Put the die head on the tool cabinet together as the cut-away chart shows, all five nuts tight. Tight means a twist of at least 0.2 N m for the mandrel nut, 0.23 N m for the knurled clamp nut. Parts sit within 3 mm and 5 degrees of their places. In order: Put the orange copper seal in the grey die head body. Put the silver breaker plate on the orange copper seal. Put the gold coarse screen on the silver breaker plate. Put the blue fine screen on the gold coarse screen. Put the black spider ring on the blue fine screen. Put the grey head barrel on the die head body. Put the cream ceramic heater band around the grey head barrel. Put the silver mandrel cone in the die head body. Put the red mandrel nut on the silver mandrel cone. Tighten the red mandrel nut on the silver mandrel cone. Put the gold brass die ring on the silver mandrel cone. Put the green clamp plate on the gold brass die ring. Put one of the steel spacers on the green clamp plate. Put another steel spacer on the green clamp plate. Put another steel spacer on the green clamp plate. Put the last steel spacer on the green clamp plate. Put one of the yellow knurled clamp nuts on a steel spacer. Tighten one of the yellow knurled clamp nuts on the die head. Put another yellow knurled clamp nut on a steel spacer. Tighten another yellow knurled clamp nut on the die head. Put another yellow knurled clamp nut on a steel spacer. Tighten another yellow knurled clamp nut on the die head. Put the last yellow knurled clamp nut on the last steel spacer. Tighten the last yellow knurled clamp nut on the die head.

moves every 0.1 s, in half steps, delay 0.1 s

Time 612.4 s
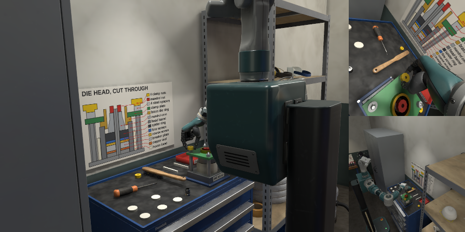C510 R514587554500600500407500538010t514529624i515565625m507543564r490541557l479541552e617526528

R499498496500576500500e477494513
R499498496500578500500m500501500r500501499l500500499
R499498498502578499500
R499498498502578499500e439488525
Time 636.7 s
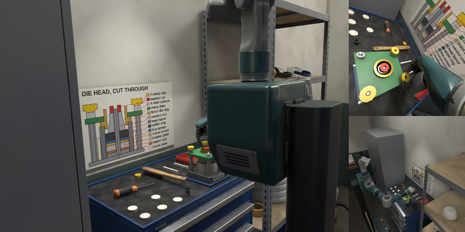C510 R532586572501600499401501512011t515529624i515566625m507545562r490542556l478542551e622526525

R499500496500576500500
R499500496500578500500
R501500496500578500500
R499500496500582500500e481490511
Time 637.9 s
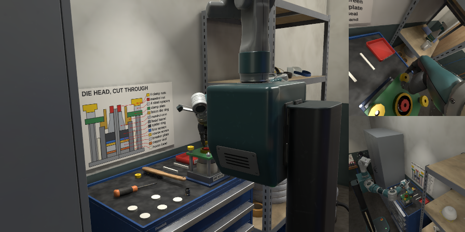C510 R532586572499600501561500579012t514528624i515565625m507545562r490542556l478542551e594521537

R499500496497616499500e414500515
R499500496497608499500t504516495i503485495e426490508
R501500496497572499500t502505499i501495499e450486503
R501500496500524500500t500499500i500501500
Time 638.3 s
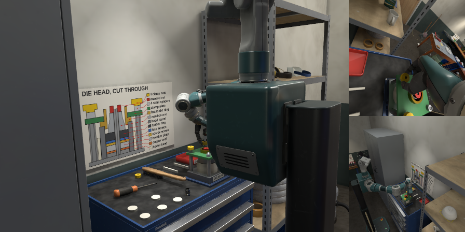C510 R532586572500600500598500520012t513528624i515565625m507545562r490542556l478542551e582520538

R501500496498464501500t500499500
R501500496498414501500t501498500i500501500
R501498496498390501500i500502500e569490490
R500496494500386500500t500494500i500506500m500500502r500499501l500499501
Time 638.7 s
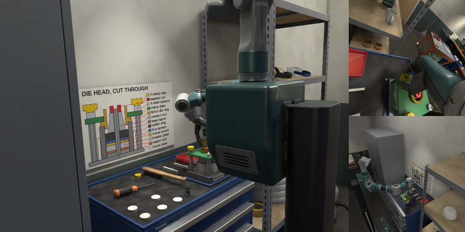C510 R532587572500600500589500546016t514525624i515567625m507545562r490542556l478542551e589518537

R501496496500386500500t500494500m500499506r500497503e588500478
R501498496500386500500t501496500r500499506l501498505
R499498498501386502500t501499500m499500506r500499505l501499503
R499500498501386502500m499500506l501499506
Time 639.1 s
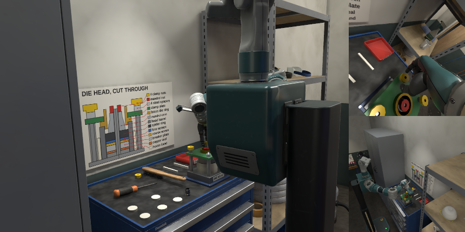C510 R532586572500600500537500593024t514520624i515573625m507544567r490540559l478540553e603518534

R499498496501390502500r500500502
R499498496501396502500r500500502l500499504
R499498496501406502500m500500502r500500502
R501500497501416502500m500500501r500500502
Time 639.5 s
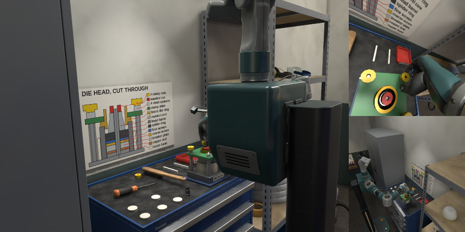C510 R532587572501600500460501592024t515520624i515573625m506543573r490540564l479539559e621525525

R499498498499420503500r500500502
R499498498499422503500
R500498500499424503500
R500496500501424502500
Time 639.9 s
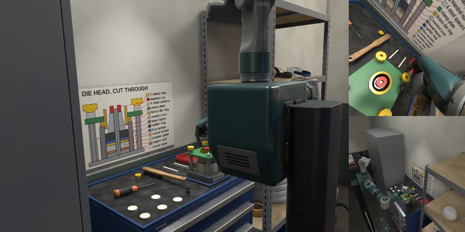C510 R532587572501600500415501553024t515520624i515573625m506543574r490540566l478539560e625527522

R499496498500420500500
R499496496500416500500
R499496496501410502500
R499498496501398502500
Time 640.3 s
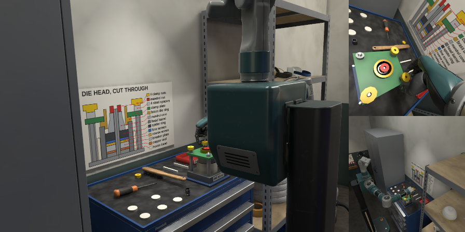C510 R532586572501600500400501491024t515520624i515573625m506543574r490540566l478539560e617525528

R499498496500390500500
R497498497500386500500e391496544
R499500496500384500500
R501498496499384498500e382494528
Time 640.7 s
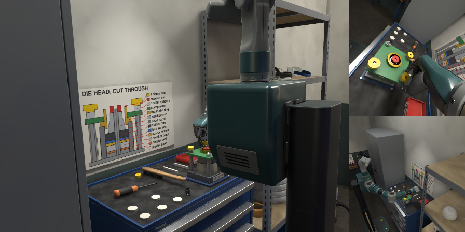C510 R532586572500600501429500430023t515520624i515573625m506543574r490540566l478539560e603525534

R502500495501386497500
R501496496501386497500e400490511
R502498495501384497500
R501496497501384497500
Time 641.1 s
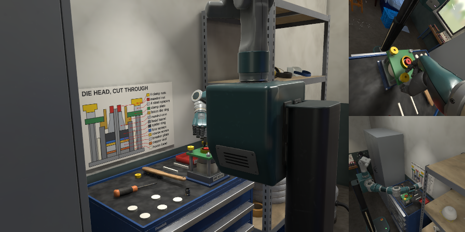C510 R532587572499600500513500401023t515520624i515573625m506543574r490540566l478539560e578523539

R501498497501398497500t500503500i499496500e457486499
R503500497503436497500t500509500i500491500
R503498497503472497500t500503500i500497500
R503500497501492497500t500499500i500499500
